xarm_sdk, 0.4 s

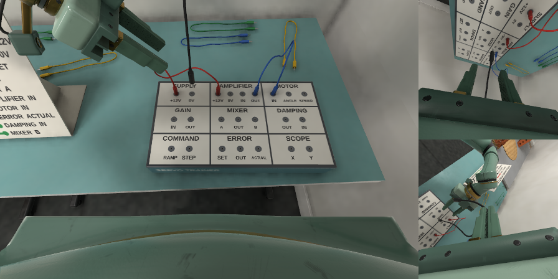R 403 42 569, 9 79 -60, 31 55 77, 2. L 422 83 287, 11 -61 -79, 98 18 0, 40. Base. Head 0 66. Camera 179 0 499, 40 0 -91, 0 -100 0
right.set_servo_cartesian([402.6, 42.4, 568.6, 128.0, -11.2, 164.6])
right.set_gripper_position(18)
left.set_servo_cartesian([422.4, 83.4, 287.0, -179.9, 38.0, 100.5])
left.set_gripper_position(313)
base.move(0.0, 0.0, 0.0)
head.move(0.0, 66.1)

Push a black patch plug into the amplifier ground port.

right.set_servo_cartesian([402.7, 42.3, 568.9, 128.0, -11.2, 164.6])
right.set_gripper_position(3)
left.set_servo_cartesian([431.0, 67.1, 251.4, -179.7, 38.5, 100.6])
base.move(-0.1, -0.2, 0.0)
